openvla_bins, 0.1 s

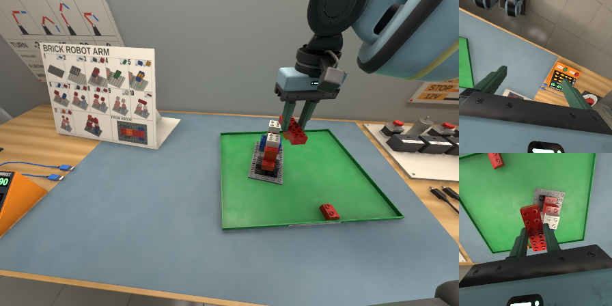R 153 -67 367, 0 71 71, -100 7 -7, 30. L -364 -8 75, 0 70 71, -100 7 -7, 110. Base. Head -5 45. Camera 367, 0 -70 -71

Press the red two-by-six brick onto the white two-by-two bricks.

122 124 132 129 143 141 3 128 128 128 128 128 128 255 128 128 128 128 128
